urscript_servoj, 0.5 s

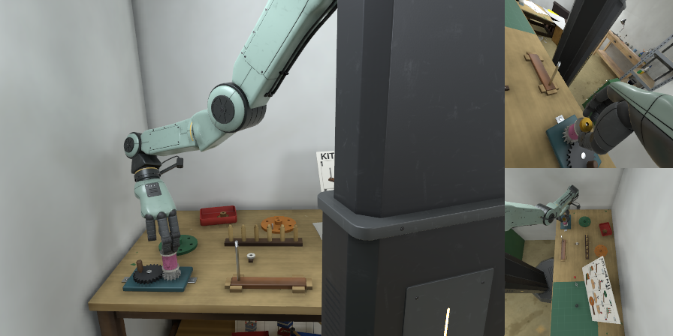R joints -42 31 46 20 -108 -147, 380 338 874, 0 0 -100, -99 -16 0, 33, tips 19 30 148, 31 83 150, 8 83 149, -13 48 80. Torso joints 835. Base. Camera -502 328 1321, 93 -24 -29, -26 -96 -5
servoj([-0.7298, 0.5374, 0.7958, 0.3540, -1.8809, -2.5595])
rq_move(181)
set_thumb([0.019, 0.030, 0.148])
set_index([0.031, 0.083, 0.150])
set_middle([0.008, 0.083, 0.149])
set_ring([-0.013, 0.048, 0.080])
set_torso([0.835])
set_base([0.000, 0.000, 0.0000])

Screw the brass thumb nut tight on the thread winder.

servoj([-0.7302, 0.5383, 0.7940, 0.3521, -1.8801, -2.5545])
rq_move(207)
set_thumb([0.019, 0.038, 0.148])
set_index([0.031, 0.078, 0.150])
set_middle([0.008, 0.077, 0.150])
set_ring([-0.013, 0.048, 0.079])
set_base([0.000, 0.000, -0.0001])
